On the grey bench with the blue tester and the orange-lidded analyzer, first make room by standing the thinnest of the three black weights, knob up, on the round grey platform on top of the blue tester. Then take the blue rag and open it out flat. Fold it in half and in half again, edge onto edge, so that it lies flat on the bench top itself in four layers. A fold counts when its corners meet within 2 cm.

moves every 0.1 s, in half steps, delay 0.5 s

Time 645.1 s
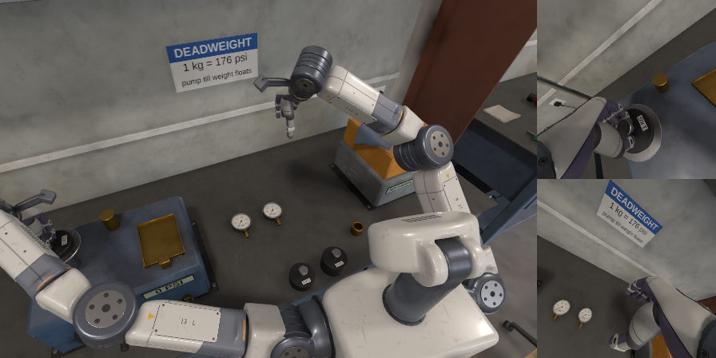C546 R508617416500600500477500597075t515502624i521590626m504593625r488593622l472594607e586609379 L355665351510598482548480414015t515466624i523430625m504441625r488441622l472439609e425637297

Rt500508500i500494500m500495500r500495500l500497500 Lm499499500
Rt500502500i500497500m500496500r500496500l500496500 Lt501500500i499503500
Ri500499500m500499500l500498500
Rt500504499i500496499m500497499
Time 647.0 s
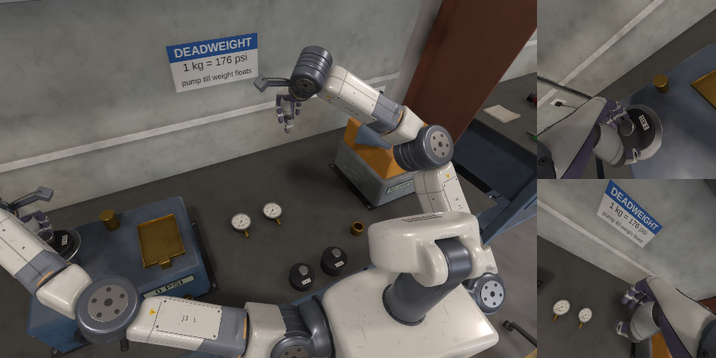C546 R508617416500600500477500597031t515524625i521569625m504570626r488570622l472572609e586609379 L356659351510598482548479415052t515486624i521418625m504421625r488420622l473419609e426633300

L631478538518508489500
L612486533516508489500
L583492523514506490500
L546496515
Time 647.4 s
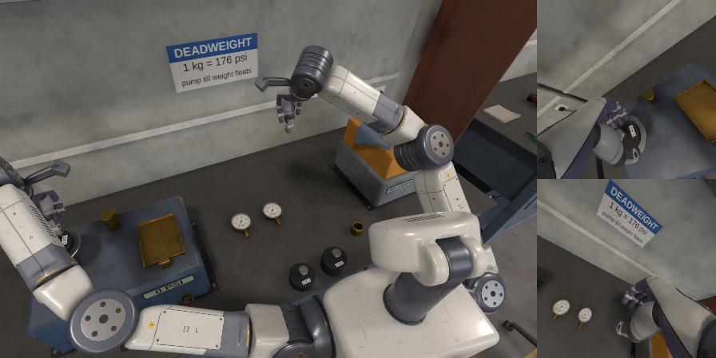C546 R509617416500600500477500597031t515524625i521569625m504570626r488570622l472572609e586609379 L376645356511598484547481414051t515486624i521420625m504421625r488420622l473419609e427631289

hold
L502500502501500496500
hold
hold
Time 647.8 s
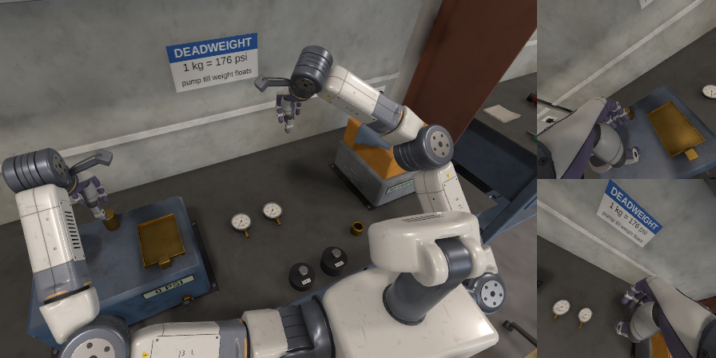C546 R509617416500600500477500597031t515524625i521569625m504570626r488570622l472572609e586609379 L398642363515599494542488410051t515486624i521420625m504421625r488420622l473419609e426637282

hold
R498500500499500504500
R492502497497500508500
R487502496494500513500e508498503
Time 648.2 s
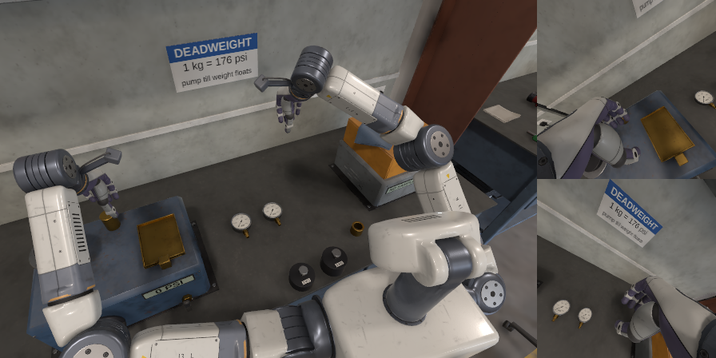C546 R509617416500600500477500597031t515524625i521569625m504570626r488570622l472572609e586609379 L400642364517598495541488410051t515486624i521420625m504421625r488420622l473419609e426638282

R481502492489500518500e512496502
R477502490485500524500e517498505
R474502485482500529500e519500509
R471500482477502535500e524500511
R467494480472504540500e526500511 L500500500
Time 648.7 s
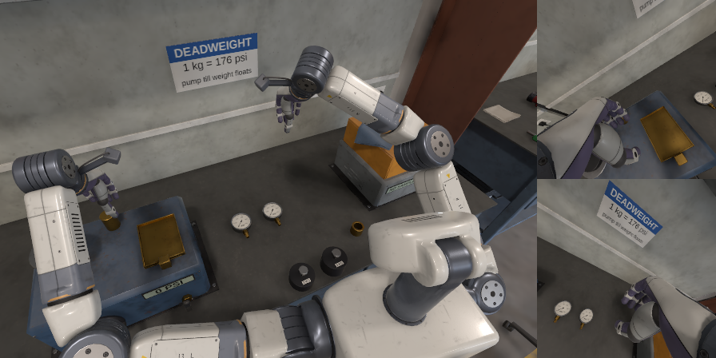C546 R507617415495600498477501597031t515524625i521569625m504570626r488570622l472572609e587609379 L400642364518598495541488410051t515486624i521420625m504421625r488420622l473419609e426638282

R464490475465506545500e530500512
R463484469458508549500e534500512
R465476467450510552500e538502513
R470464466442514552500e540502513
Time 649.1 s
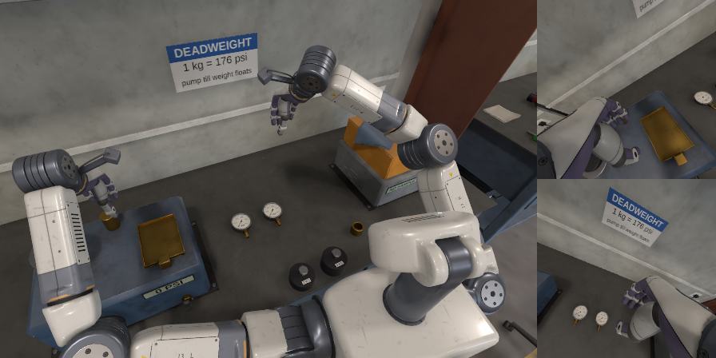C546 R502617413480597488476507597031t515524625i521569625m504570626r488570622l472572609e591609380 L400642364518598495541488410051t515486624i521420625m504421625r488420622l473419609e426638282

R475454469433516555500e544504514
R482444474425520555500e548504513
R491436484417522556500e550508513
R500426498408524556500e552508514
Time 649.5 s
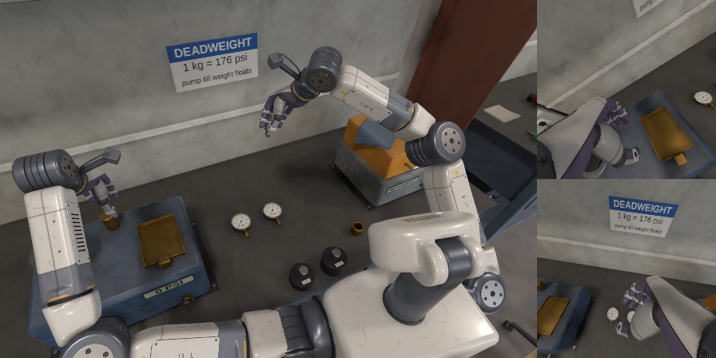C546 R494614407450580467476524594031t515524625i521569625m504570626r488570622l472572609e597609383 L400642364518598495541488410051t515486624i521420625m504421625r488420622l473419609e426638282

R512422514399526555500e555510512
R524420533391528553500e555510510
R537424555383528552500e557512510
R549434576377528551500e557514508
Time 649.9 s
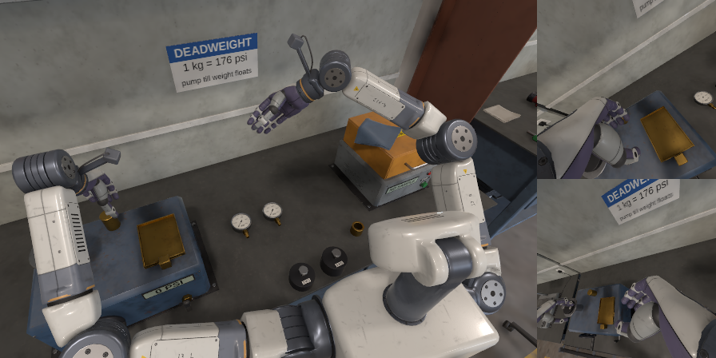C546 R488603400422535447472556578031t515524625i521569625m504570626r488570622l472572609e606609385 L400642364518598495541488410051t515486624i521420625m504421625r488420622l473419609e426638282

R561448599373528550500e557514508
R574468617369530551500e558516506
R588488632367530551500e558518505
R600510642366532555500
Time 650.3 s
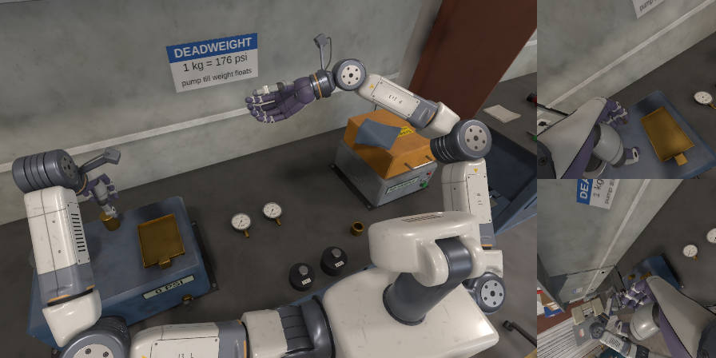C546 R490584404413468463455583533031t515524625i521569625m504569626r488570622l472572609e617611387 L400642364518598495541488410051t515486624i521420625m504421625r488420622l473419609e426638282

R613532651368534557500
R623552653371538560500
R636568657374546564500e542522502
R644574656387554565500
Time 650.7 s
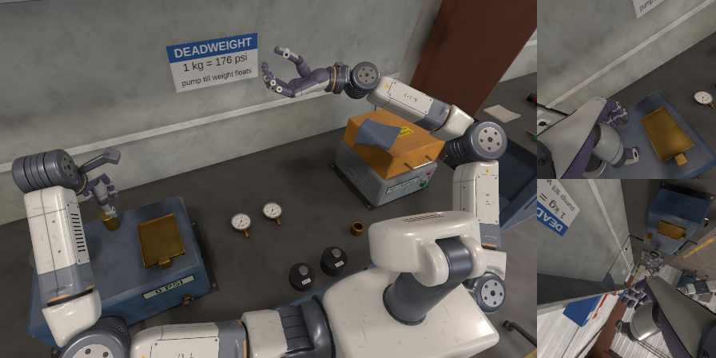C546 R504574427430434527428565475031t515524625i521569625m504569626r488570622l472572609e628614388 L400642364518598495541488410051t515486624i521420625m504421625r488420622l473419609e426638282

R654578656397562561500
R660576649410566557500
R658580626417566552500
R649588598422562547500
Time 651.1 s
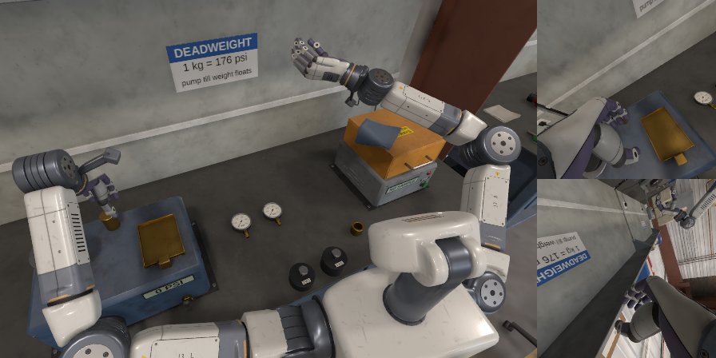C546 R528583460467469589406498465031t515524625i521569625m504569626r488570622l472572609e638618389 L400642364518598495541489410051t515486624i521420625m504421625r488420622l473419609e426638282

R634594569427558542500
R614596543432550538500
R598596522436544537500
R582588507441538534500
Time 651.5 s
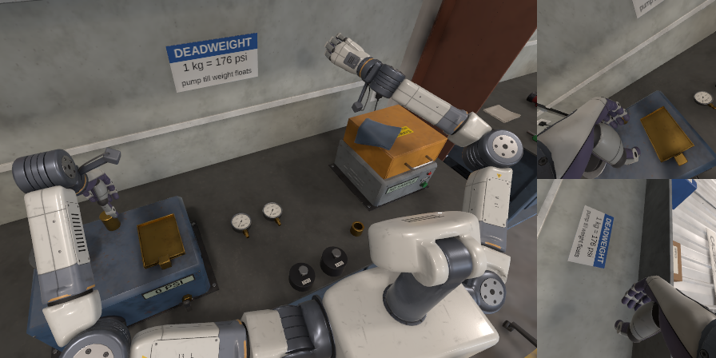C546 R565603493512538592418451531031t515524625i521569625m504569626r488570622l472572609e639622391 L400642364518598495541489410051t515486624i521420625m504421625r488420622l473419609e426638282

R566580494446534531500
R550570485450528528500
R538560481455524524500
R530550479462518521500
